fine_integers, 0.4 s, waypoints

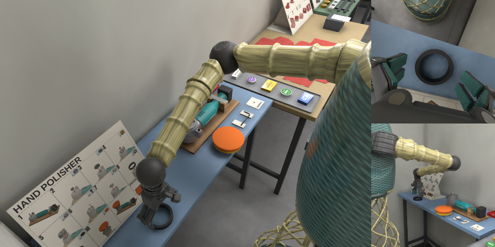R 538 231 42, 0 0 -100, 0 100 0, 112. Base. Camera 162 527 929, 44 -55 -71, -80 -59 -4
53761,23072,4191,37,-31377,-33,11198,0,0,0

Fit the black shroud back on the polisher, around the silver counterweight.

53842,23184,1196,48,-31393,-37,11200,1,-1,0
